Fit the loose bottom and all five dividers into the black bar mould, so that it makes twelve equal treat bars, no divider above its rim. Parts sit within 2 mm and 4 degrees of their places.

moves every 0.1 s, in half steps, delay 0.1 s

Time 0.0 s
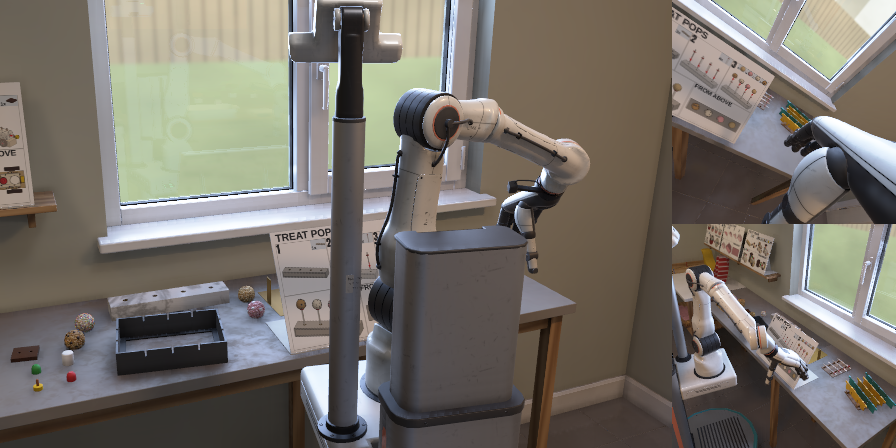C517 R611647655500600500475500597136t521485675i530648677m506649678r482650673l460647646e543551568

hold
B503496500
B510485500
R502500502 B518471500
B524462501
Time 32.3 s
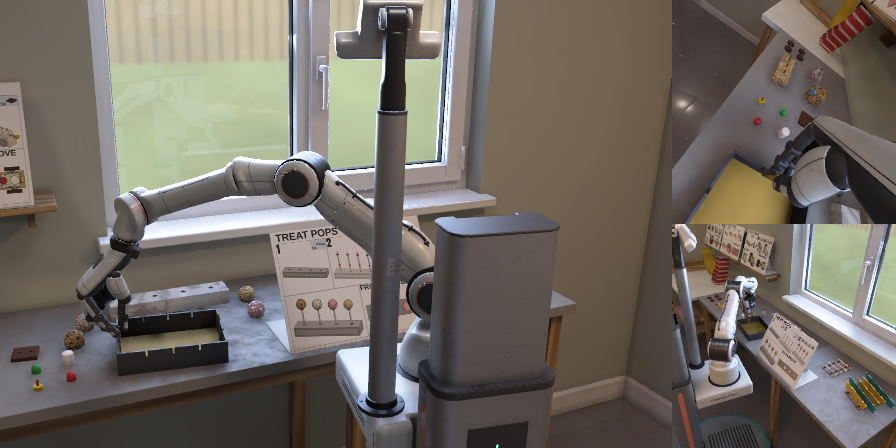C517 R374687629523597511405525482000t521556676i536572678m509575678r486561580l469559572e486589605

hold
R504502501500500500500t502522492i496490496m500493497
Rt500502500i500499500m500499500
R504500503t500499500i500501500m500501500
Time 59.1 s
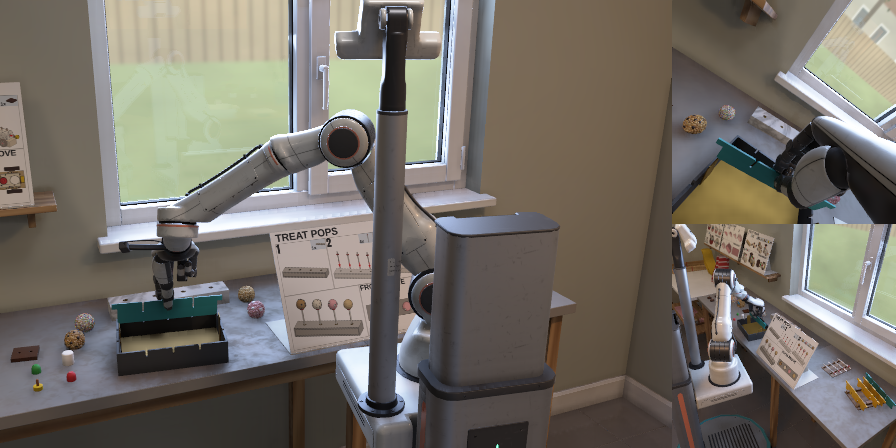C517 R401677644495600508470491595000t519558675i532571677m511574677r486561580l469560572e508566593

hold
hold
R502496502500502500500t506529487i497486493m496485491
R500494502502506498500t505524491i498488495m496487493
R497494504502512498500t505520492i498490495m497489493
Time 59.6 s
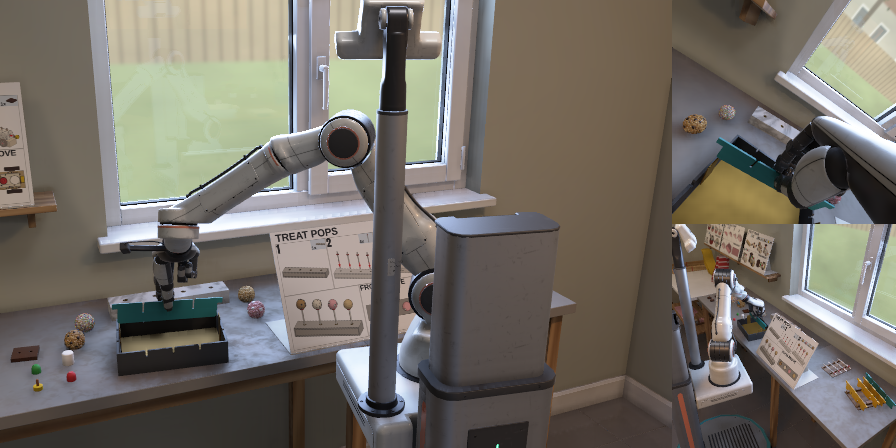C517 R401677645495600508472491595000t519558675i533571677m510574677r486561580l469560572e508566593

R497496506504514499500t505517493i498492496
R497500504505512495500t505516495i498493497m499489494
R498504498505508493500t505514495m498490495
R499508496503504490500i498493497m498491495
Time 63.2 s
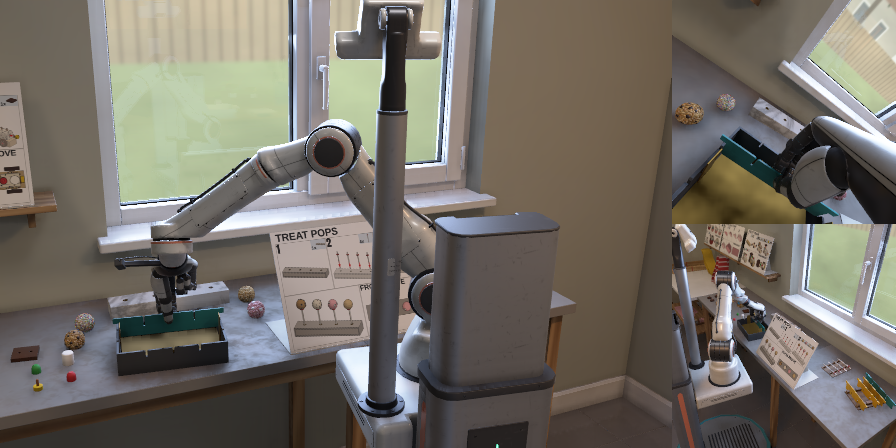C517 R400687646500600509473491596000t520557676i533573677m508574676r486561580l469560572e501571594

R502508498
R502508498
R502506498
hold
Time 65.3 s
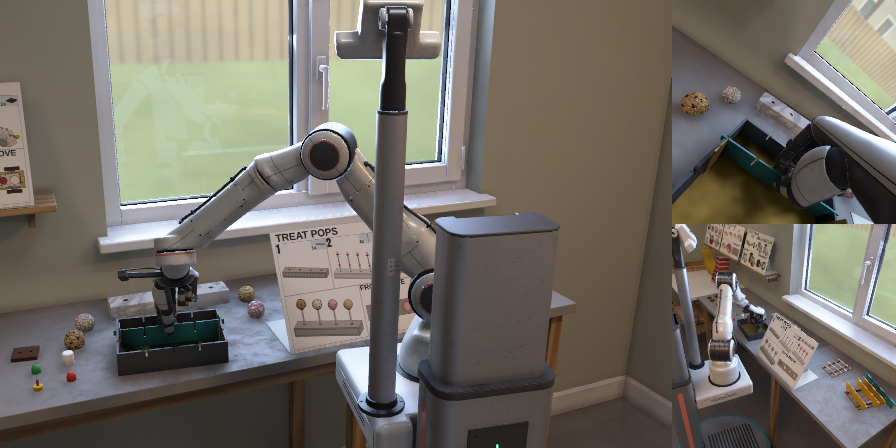C517 R401694646498600507472493596000t521557675i533573677m509574676r486561580l469560572e499572595

R504506501
R502498500
hold
hold
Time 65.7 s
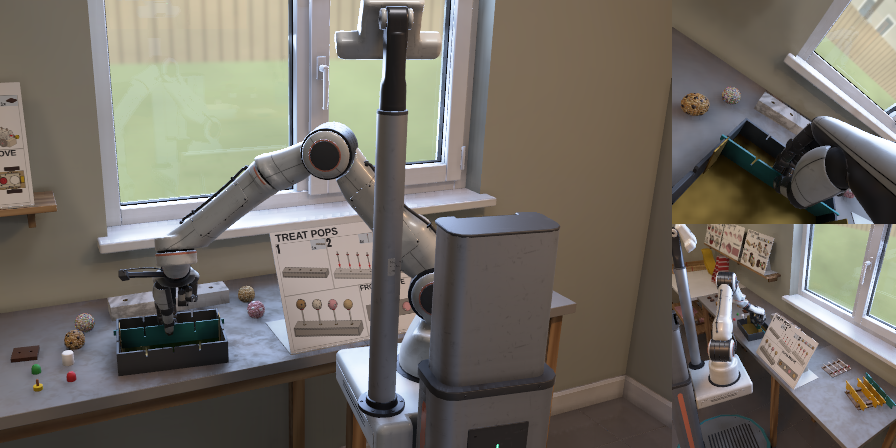C517 R401694646498600507472493596000t521557676i533573677m509574677r486561580l469560572e499572595

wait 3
R502498498t503507498i499496499m500497499
Rt500501500i500499500m500499500
Rt500499500i500501500m500501500
Rt500498500i500501500m500501500
Rt500498499i500502499m500502499
Rt500497500i500502500m500503500
Rt500492500i501511500m500510500r500499502l500499502
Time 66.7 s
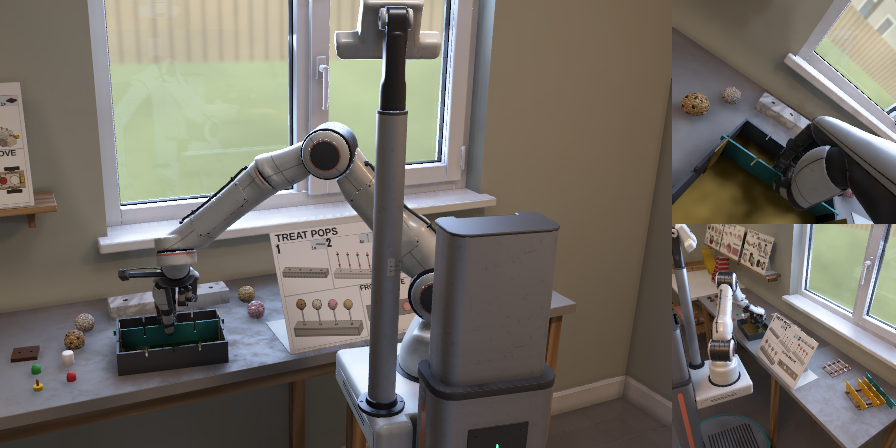C517 R401694646498600507472493596000t520554675i533576677m509576676r486561580l469560572e499572595

Rt501494501i500510501m500509501r500500505l501497507
R502498500t501495501r500498505l500498505
Rr500497509l501498507
Rl500500504
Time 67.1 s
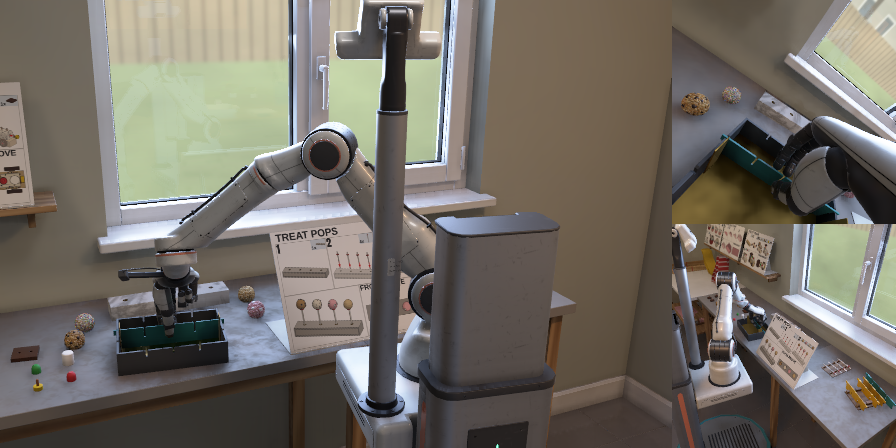C517 R401694646498600507472493596017t521547676i534586678m509585677r486560585l469557578e500572595

Rr500499506l501500502
Rr500500503l500500502
Rm500501501r500500503
Rl500500502
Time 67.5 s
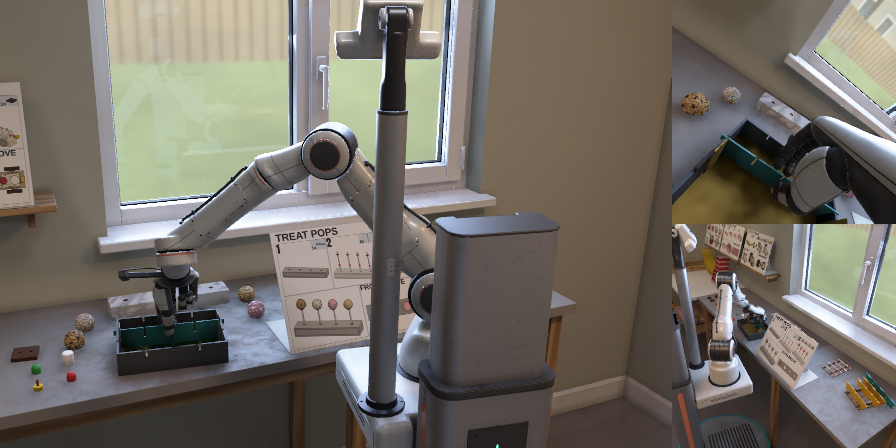C517 R401694646498600507472493596018t521547677i533586678m509586678r486557593l469557583e500572595

R502486500l501499502
R502464500
R504438501
R506420499
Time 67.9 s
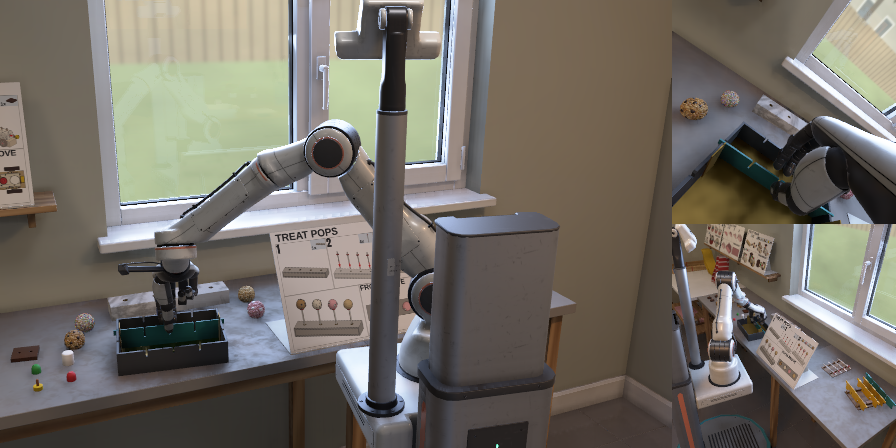C517 R401685646498600507472493596018t521547677i533586678m509586678r486557594l470556584e503570595

R510404501
R517396507
R524392514
R530394516500502500500
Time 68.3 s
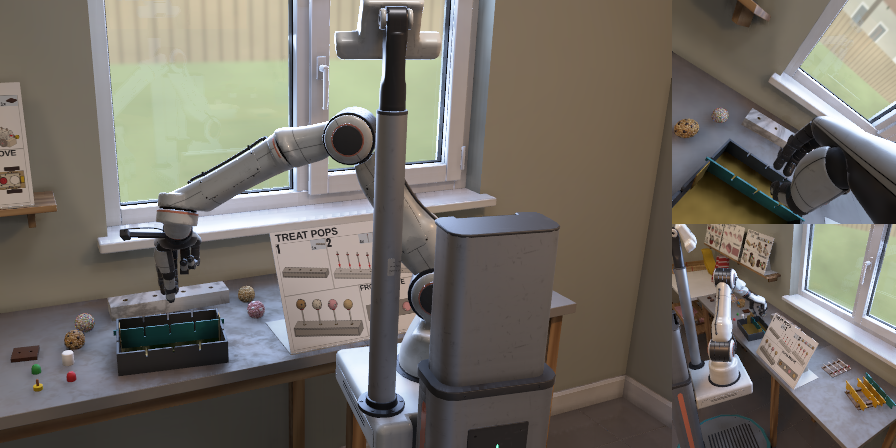C517 R404665647498600507472492596018t521547677i533586678m509586678r486557594l470556584e513562593

R536396519
R541402524502502500500
R550410530
R564422535500502498500
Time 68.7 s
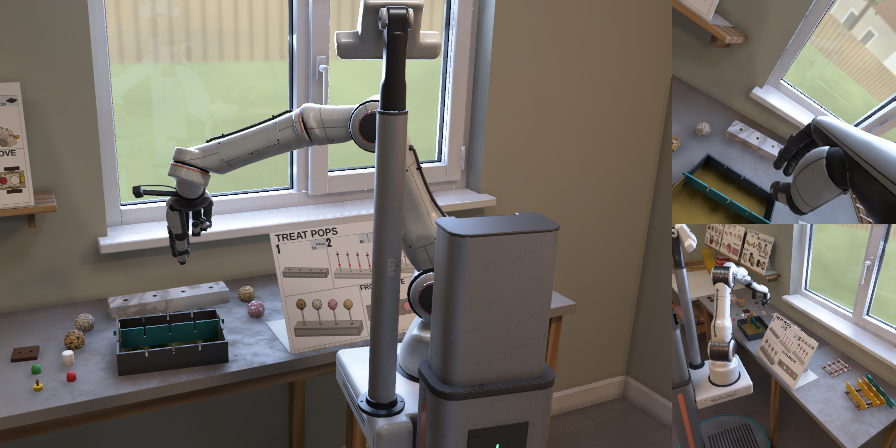C517 R414641653497600508473491596018t521547677i533586678m509586678r486557594l470556584e526557592

R575434543
R581446552
R585458557500502498500
R587464557
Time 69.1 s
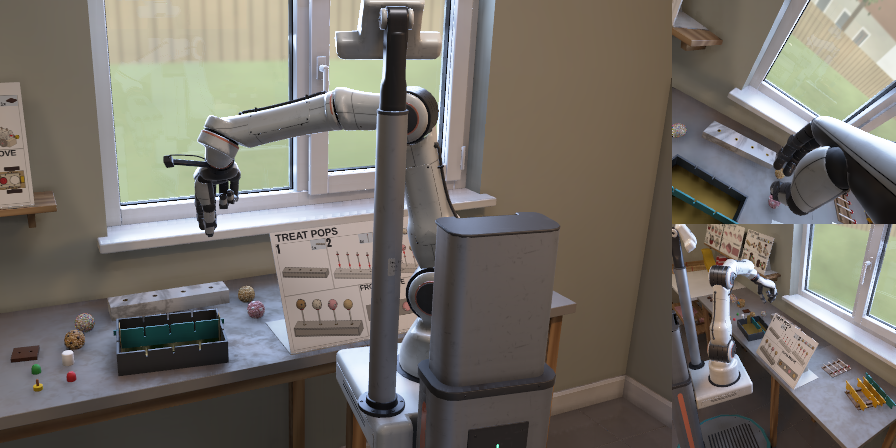C517 R430631663497600508474492596018t521547677i533586678m509586678r486557594l470556584e541553591

R589470557500502500500
R592472560500504500500
R594476560
R597482558
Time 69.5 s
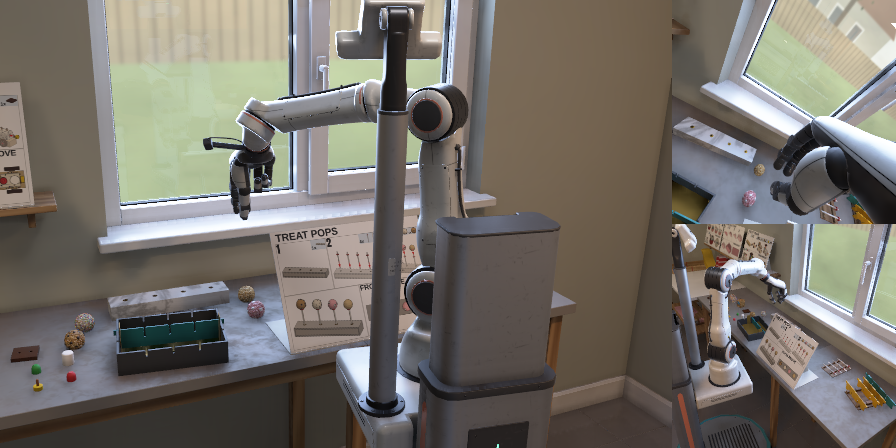C517 R449625676497600507476492597018t521547677i533586678m509586678r486557594l470556584e552551587

R599488559502502498500
R595492556
R599494557502504498500
R599496557
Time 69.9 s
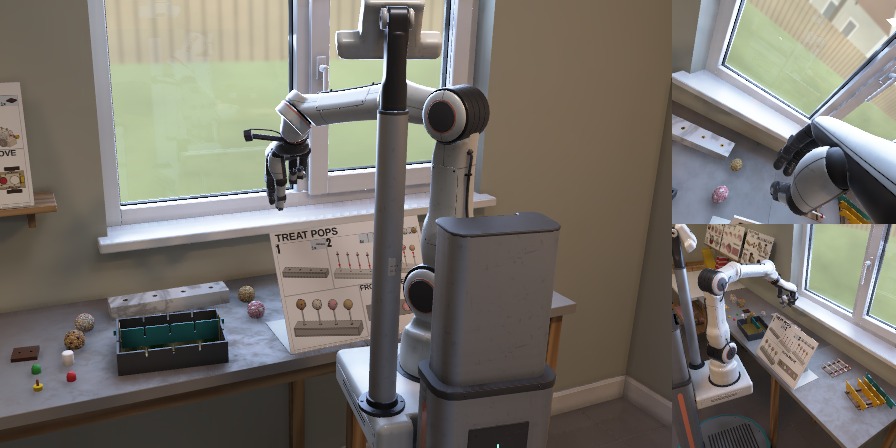C517 R470624689497600508477492597018t521547677i533586678m509586678r486557594l470556584e559551582

R601498555m500499500
R602502551502502498500
R600502551502504498500
R597500554
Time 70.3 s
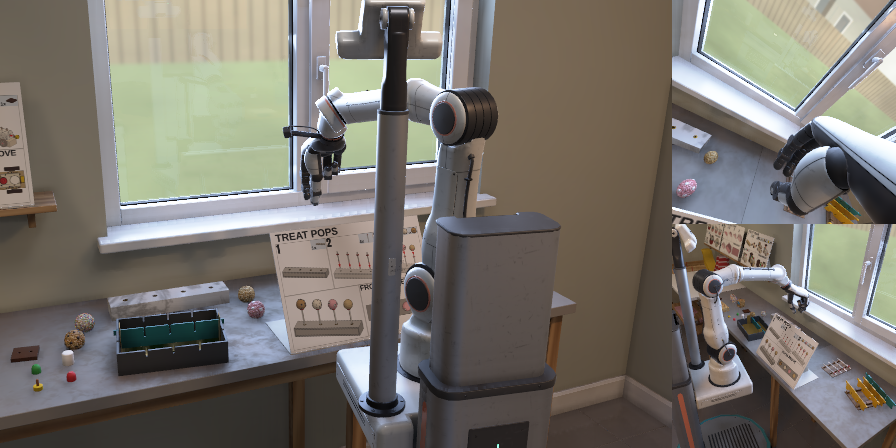C517 R492624701497600508478491597018t521547677i533586678m509586678r486557594l470556584e561552577

R593500554t500501500i500499500
R595502554502504498500
R595502554t500502500m500498500
R595502554t500501500i500499500m500499500
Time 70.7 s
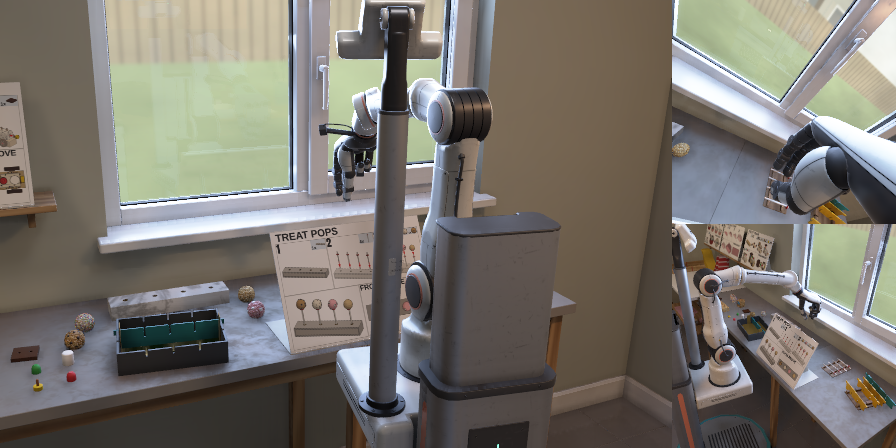C517 R513624713497600508479491597016t521548677i533585678m509585678r486557594l470556584e558551578

R593502556504502499500
R591506558504504499500
R590506560
R594506560
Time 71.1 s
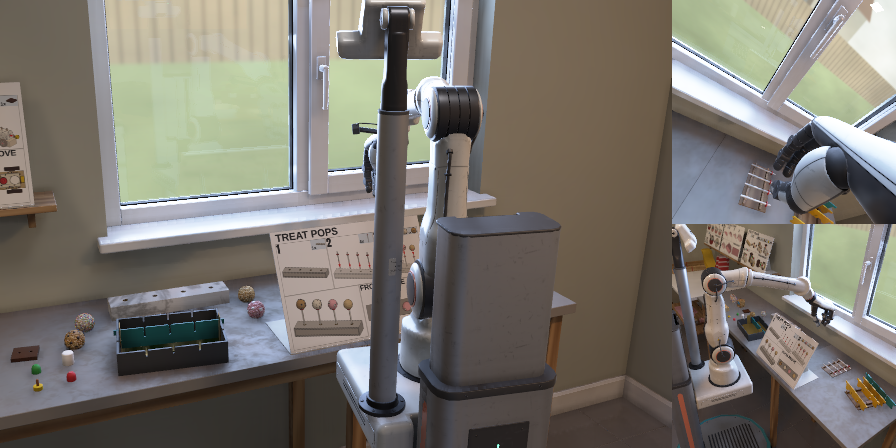C517 R533626726497600509481490598015t521549677i533584678m509584678r486557594l470556584e556551587

R592506560502504500500
R590512564
R586518565500504498500
R579522568
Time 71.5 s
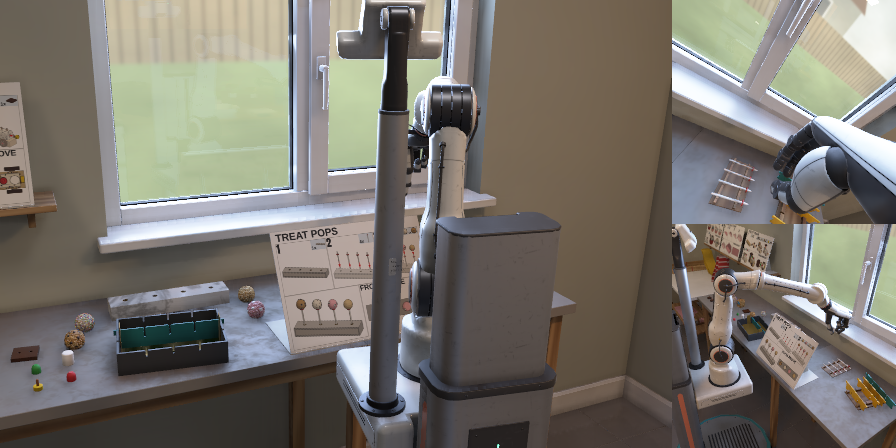C517 R555629742497600509483491598015t521549677i533584678m509584678r486557594l470556584e557553601

R577526568502504498500
R577536568
R577542566
R573546565502504498500
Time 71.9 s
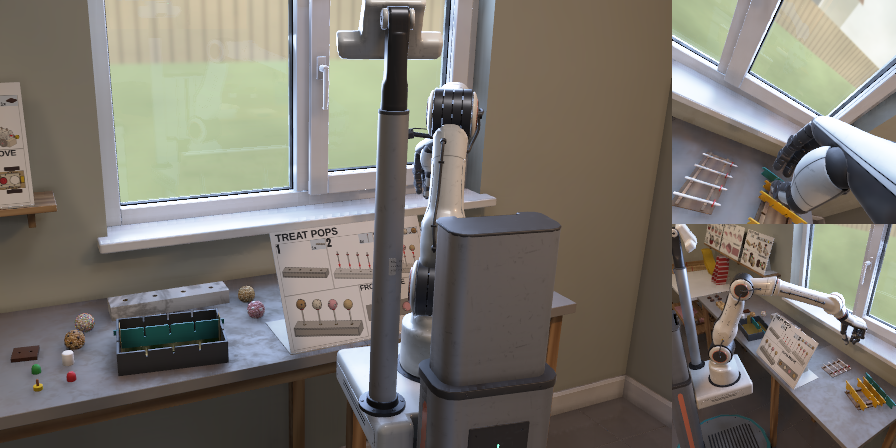C517 R570636756498600509484491598015t521549677i533584678m509584678r486557594l470556584e563558618

R569548567
R563552566
R557556565504502501500
R551558566
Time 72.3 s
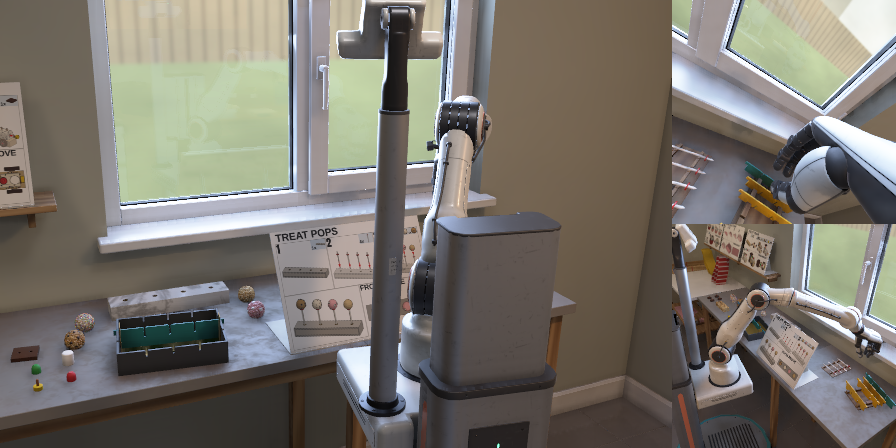C517 R585647771498600508485491599015t521549677i533584678m509584678r486557594l470556584e570568634

R551566564504504499500
R548574558
R543582555
R533586553
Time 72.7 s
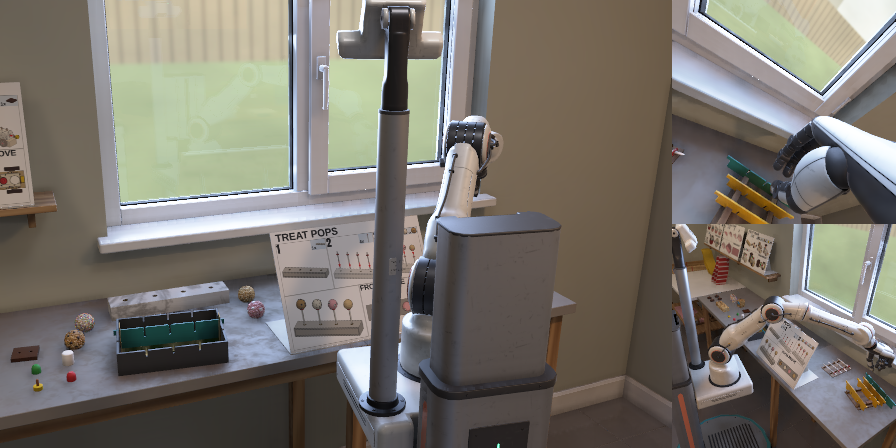C517 R597664784498600509487491599015t521549677i533584678m509584678r486557594l470556584e577582649

R517586549
R502576539
R494564529
R489544519
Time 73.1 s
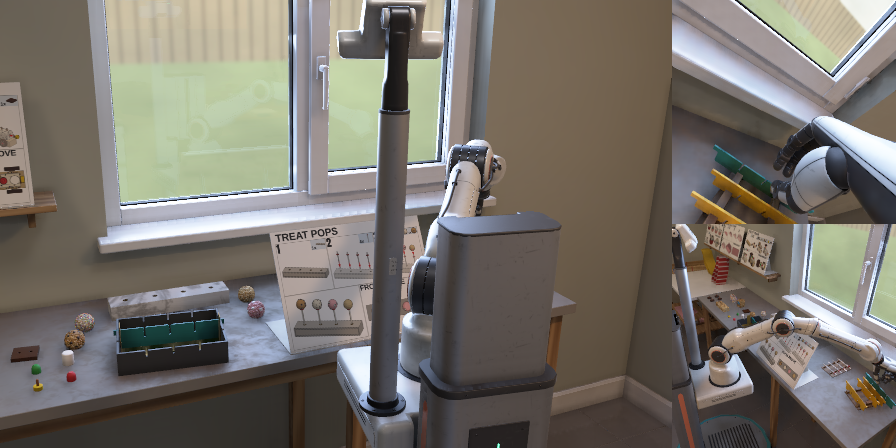C517 R600681793498600509487491599015t521549677i533584678m509584678r486557594l470556584e580596658

R488528512
R489510505
hold
hold
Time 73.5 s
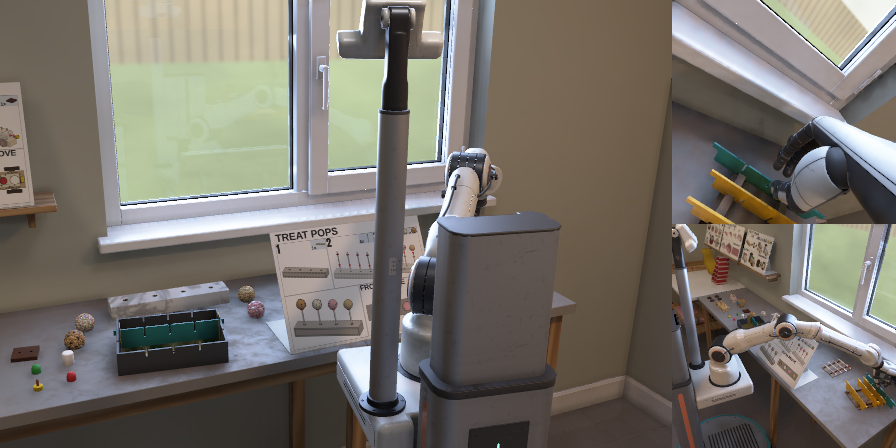C517 R598685795498599510487490599015t521549677i533584678m509584678r486557594l470556584e579598660

hold
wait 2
R494498497
hold
hold
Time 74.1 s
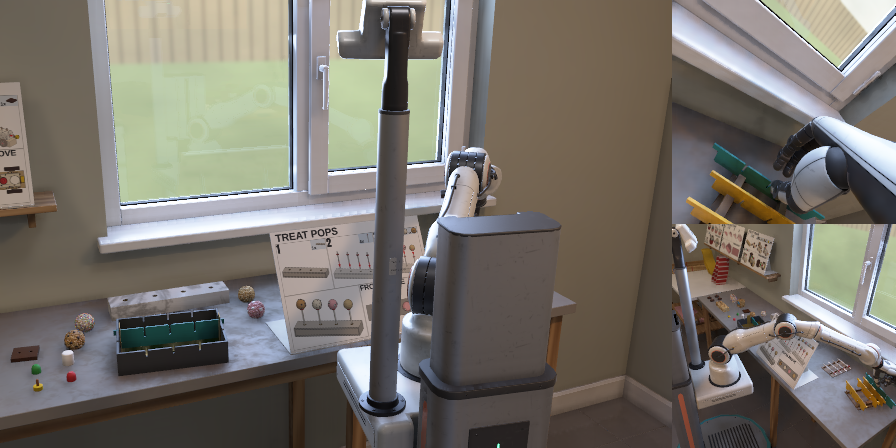C517 R598685795498599510487490599015t521549677i533584678m509584678r486557594l470556584e579598660

hold
R499498496
R499502496
R499506496500502500500
R497508495
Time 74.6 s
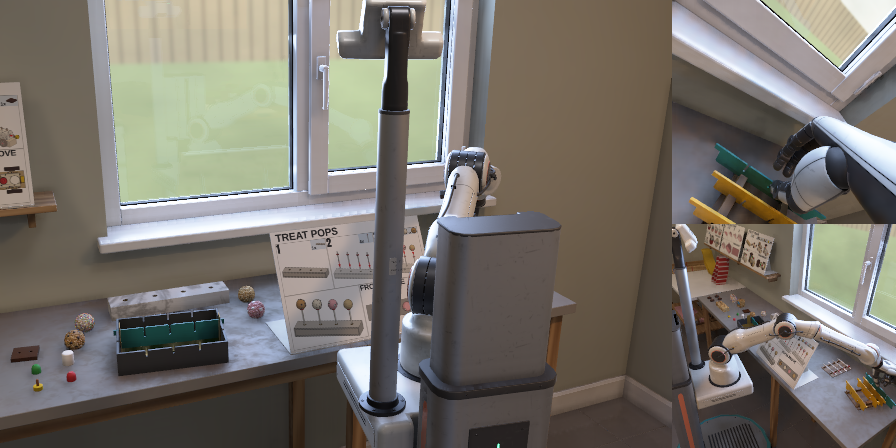C517 R598686794498599510487490599015t521549677i533584678m509584678r486557594l470556584e579598660

R497506495
R499508496
R499510496
R499510496
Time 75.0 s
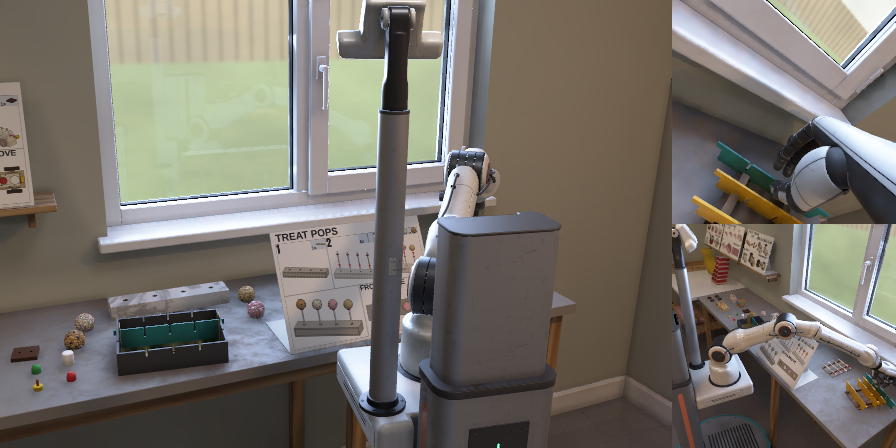C517 R597688794498599510488490599015t521549677i533584678m509584678r486557594l470556584e579598660

R498508498
R498508498
R498508498
R498508498
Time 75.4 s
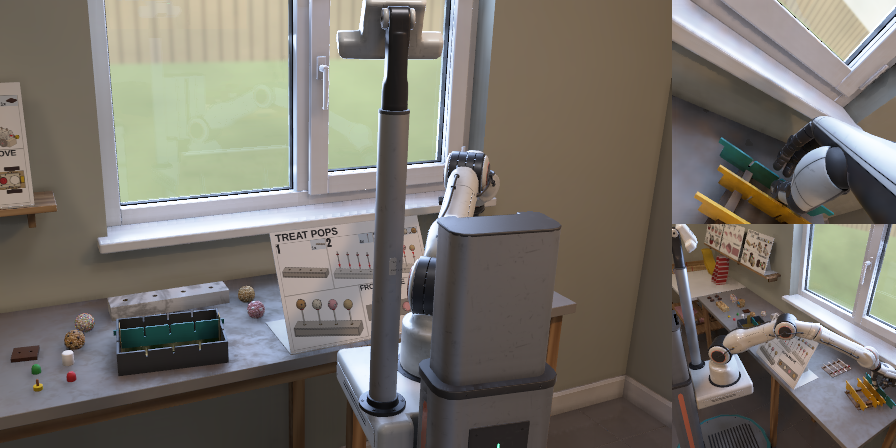C517 R597691794498599510488490599015t521549677i533584678m509584678r486557594l470556584e579599660

R499510496
R499508496
R501504496
hold
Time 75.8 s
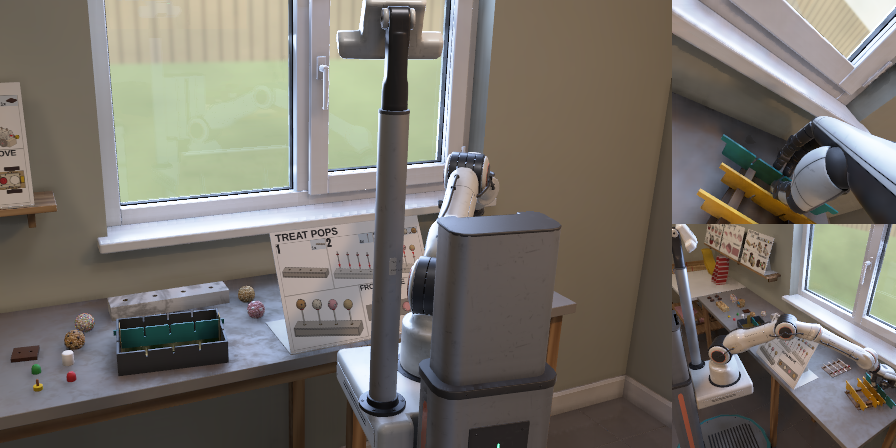C517 R597693793498599510488490599015t521549677i533584678m509584678r486557594l470556584e579599660

hold
hold
Rt500504500i500495500m500494500
hold
Rt500504500i500494500m500494500
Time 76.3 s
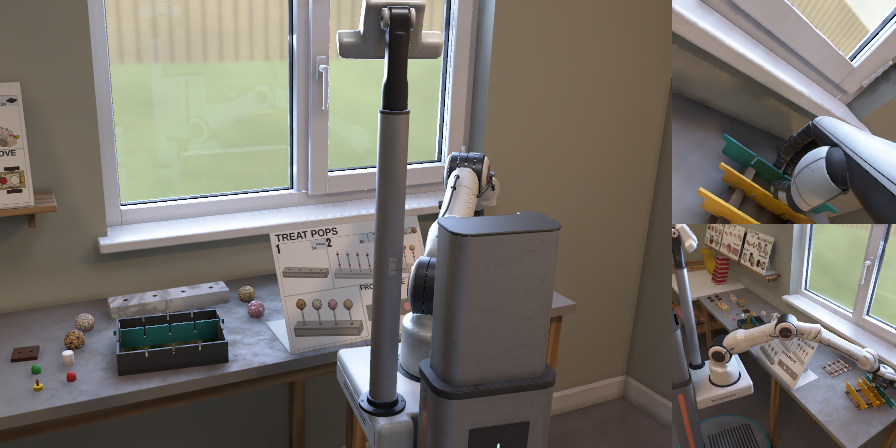C517 R597693793498599510488490599010t522550677i534582678m509582678r486557594l470556584e579599660

Rt500504500i500494500m500494500
Rt500504500i500494500m500495500
Rt500504500
R498498498t500503499i500498499m500498498
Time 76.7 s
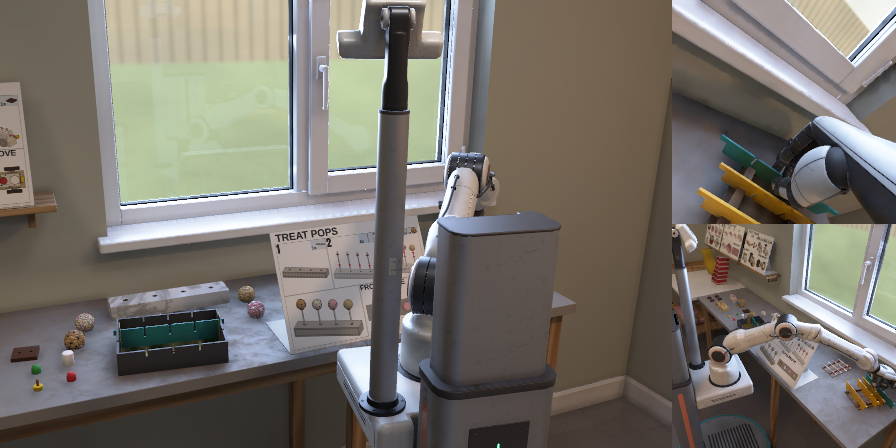C517 R597693793498599510488490599001t522554677i534576679m509576679r486557594l470556584e579599660

Rt501509497i499496498m500495497r500500497l500500498
Rt501516494i498493496m499492495r500500496l501500496
Rt502517494i498492497m499491496r500500496l501501496
Ri498491497m499491496r500500496l501501496
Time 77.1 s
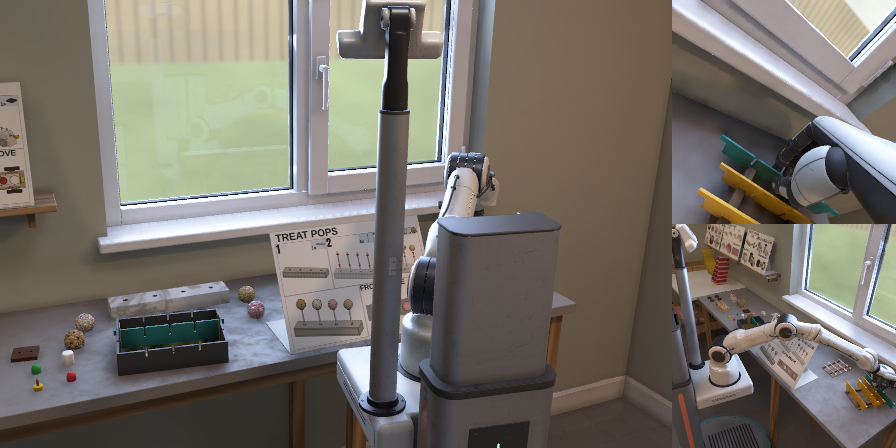C517 R597693793498599510488490599000t522556676i534575678m509575678r486557590l470556581e579599660

Rr500500496l501501496
R500494498r500500496
R500490498r500501496l500501497
R499486496r500501496l500501497
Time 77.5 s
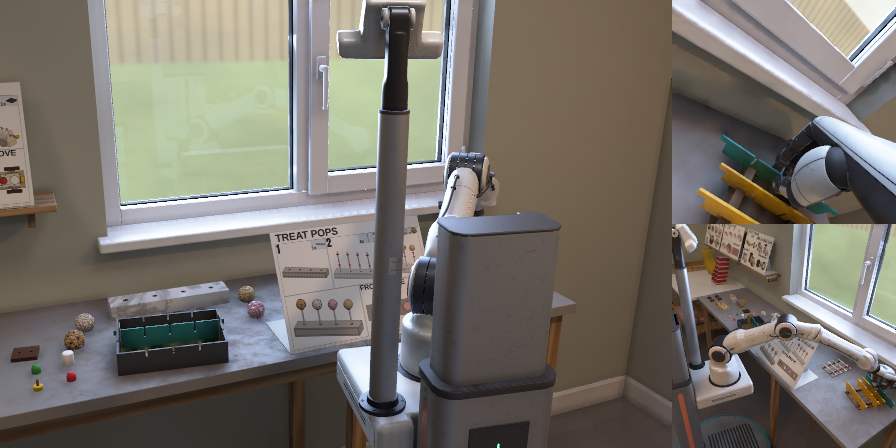C517 R597692793498599510488490599000t522556676i534574678m509575678r486557585l470557577e579599660

R499482496
R498476498r499501496l500501497
R500472498
R501468496
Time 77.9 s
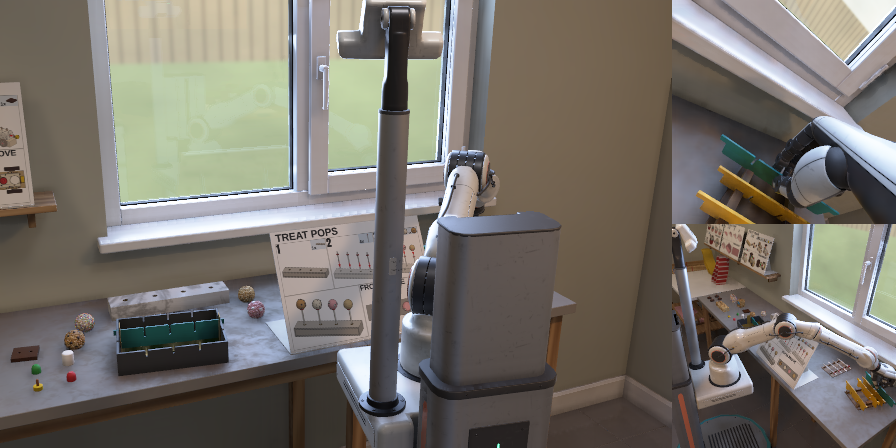C517 R597688793498599510488490599000t522556676i534574678m509575678r486559581l469559573e579597659

R501466494t502517494r500502499l500501499
R501462492
R501462492
R501464492r499502499
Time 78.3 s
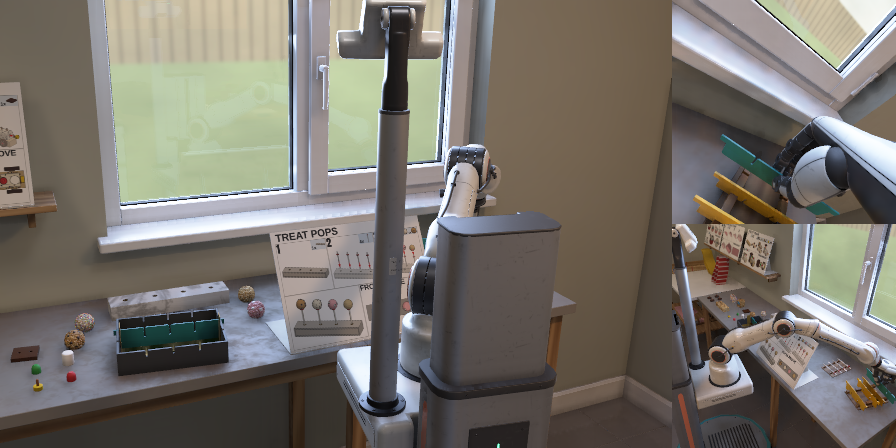C517 R598681792498599510488489599000t522556676i534574678m509575678r486560580l469560572e578594657

R501466490
R499472490
R499482492
R499490496
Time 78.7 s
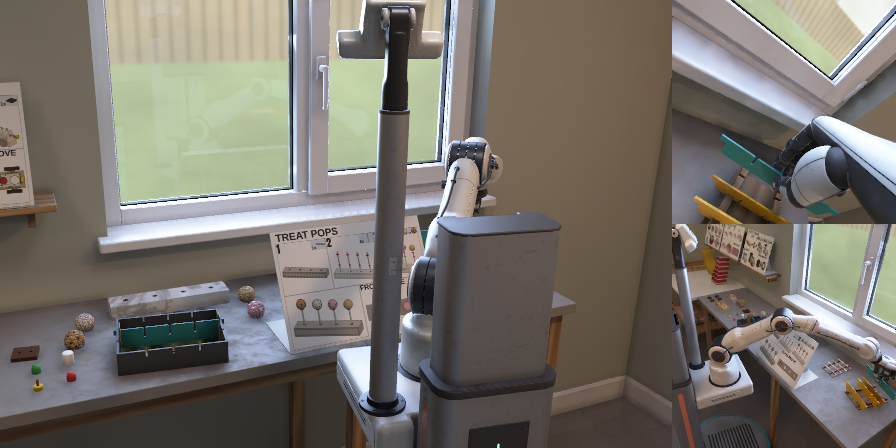C517 R598676791498599510488490599000t522556676i534574678m509575678r485561579l469560572e578591655

hold
hold
R494478489
R487456478498498500500
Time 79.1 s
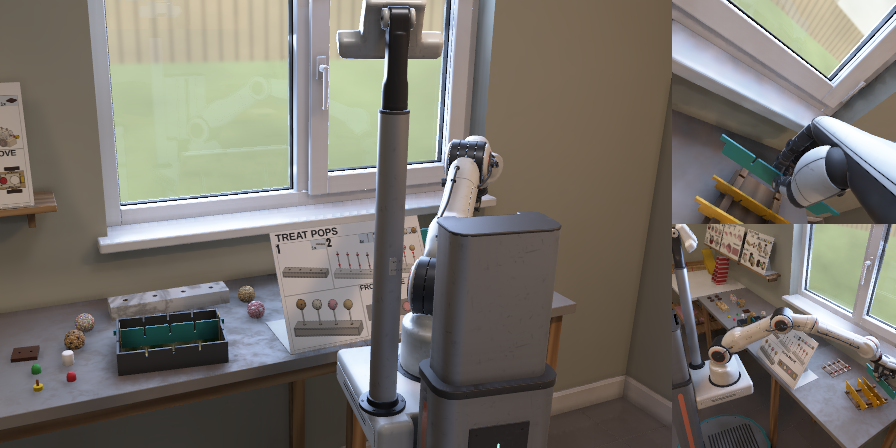C517 R597674790498599510488490599000t522556676i534574678m509575678r485561579l469560572e578589654

R481436467
R475428462498498500500
R472420458498498500500
R466416453
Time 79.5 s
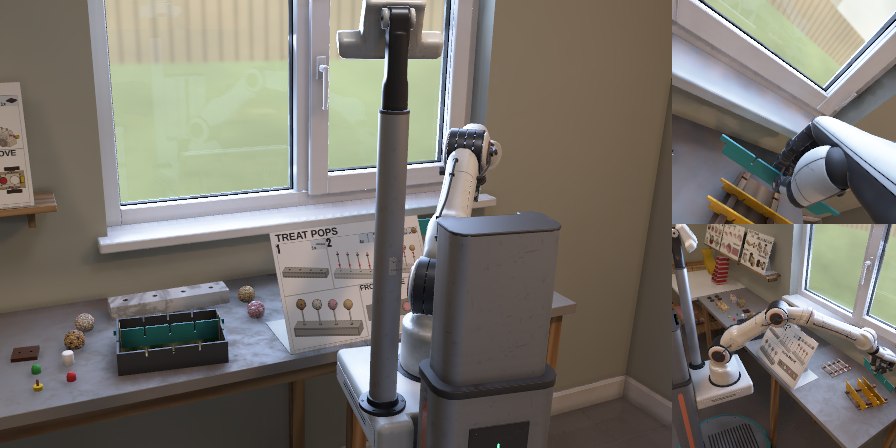C517 R593661784498600510487490599000t522556676i534574678m509575678r485561579l469560572e574578646

R459420448496498499500
R452424442496496499500
R446432438
R443436431498498502500
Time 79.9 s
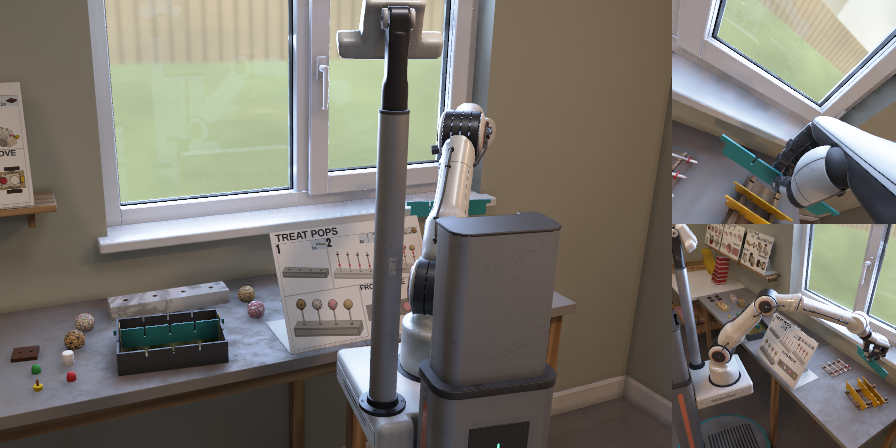C517 R584644772499600509485491598000t522556676i534574678m509575678r485561579l469560572e568566633

R439442431498496502500
R435444430
R435446430
R435450430
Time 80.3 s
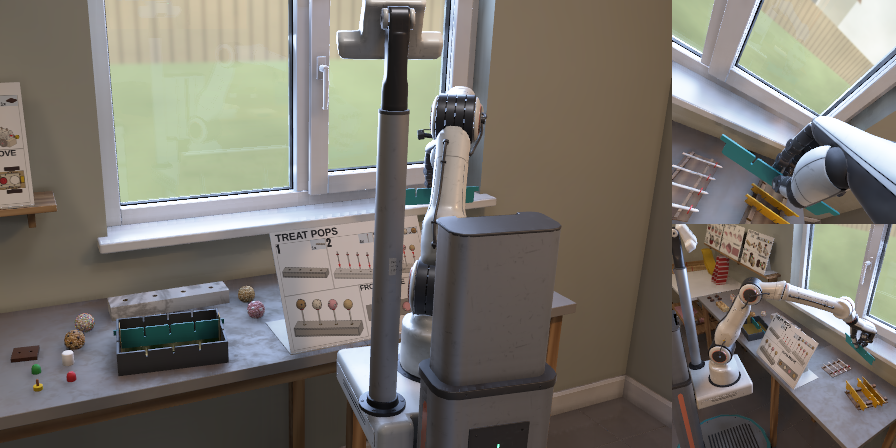C517 R571632758498600510484490598000t522556676i534574678m509575678r485561579l469560572e562557616

R429454431496498499500
R423458432
R421464434498496502500
R421470434
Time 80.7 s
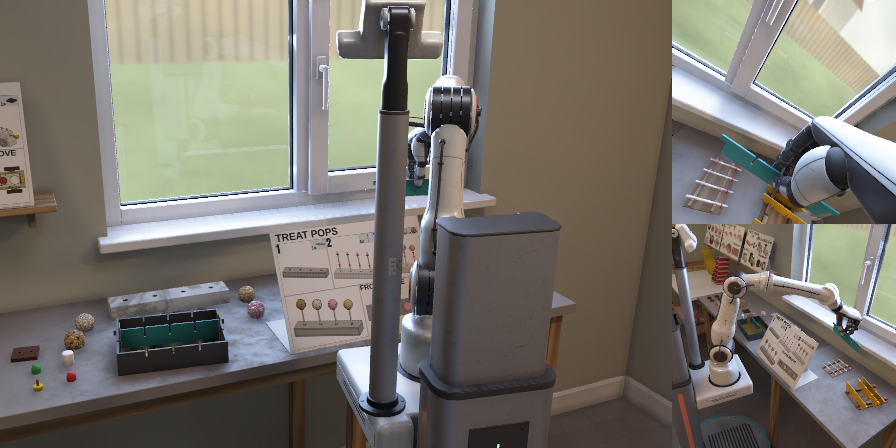C517 R555623743499600509483490598000t522556676i534574678m509575678r485561579l469560572e557552600

R421478434
R420484436496498499500
R420490440
R416492441498498502500
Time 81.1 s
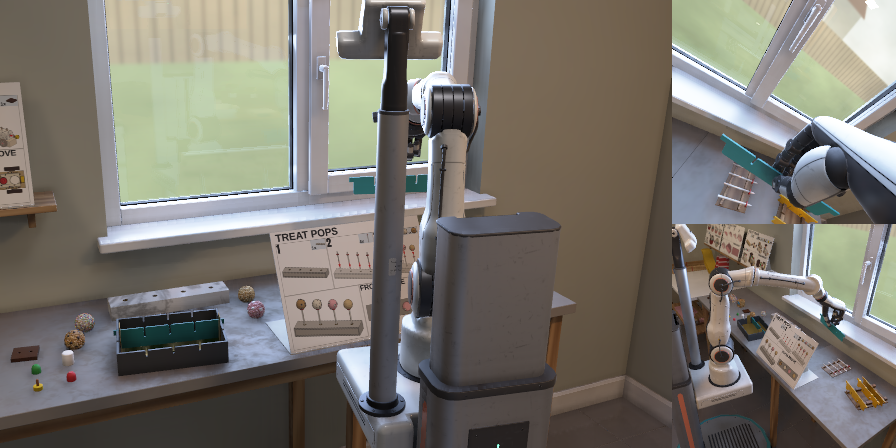C517 R536618728499600509482491598000t522556676i534574678m509575678r485561579l469560572e556551587

R411496443498496502500
R411500447
R415500445
R421496444498498502500
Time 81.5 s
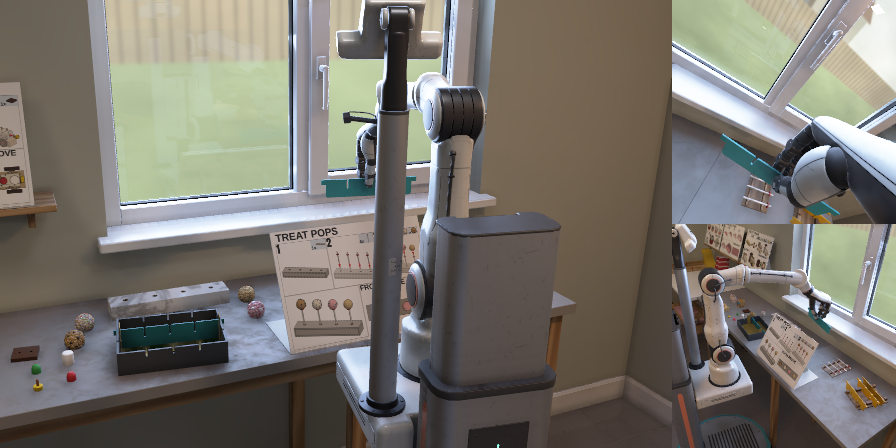C517 R516618716499600509480491598000t522556676i534574678m509575678r485561579l469560572e558551579

R418496442498496502500
R417498446
R411498445
R409498444500496502500
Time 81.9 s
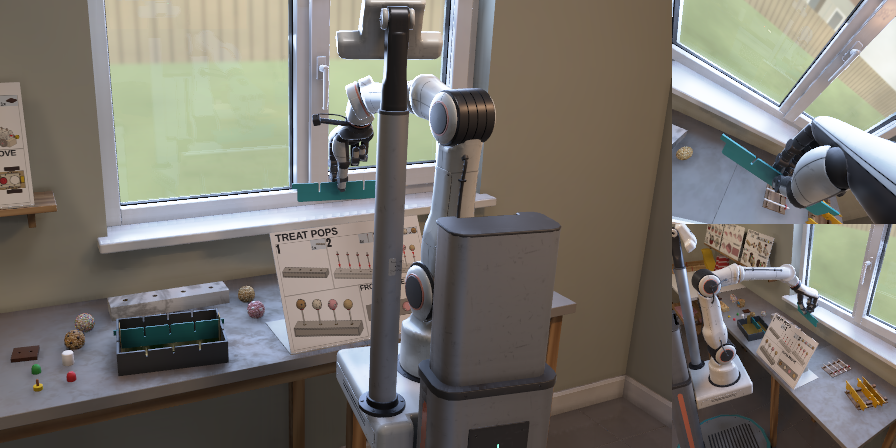C517 R500618705499600509479491597000t522556676i534574678m509575678r485561579l469560572e561552576

R409498444
R413498447498498502500
R412494449498498502500
R414494449498496502500
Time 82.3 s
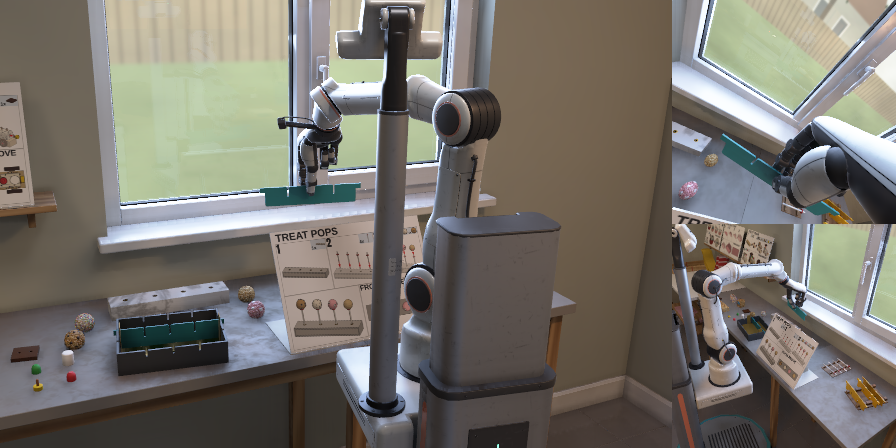C517 R477617691498600509478491597000t522556676i534574678m509575678r485561579l469560572e562551579

R417500446
R419504442
R418510436
R421512432498496502500
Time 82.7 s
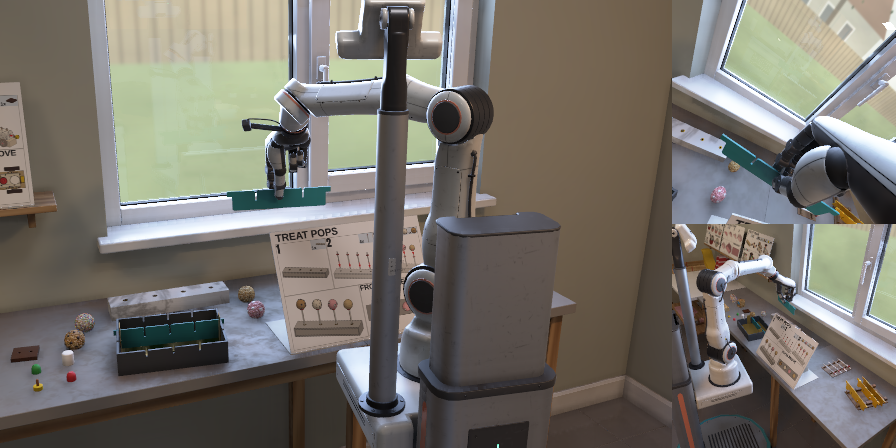C517 R461618680498600509477491597000t522556676i534574678m509575678r485561579l469560572e558551583

R421520430
R423524432
R426526437498498502500
R428524439
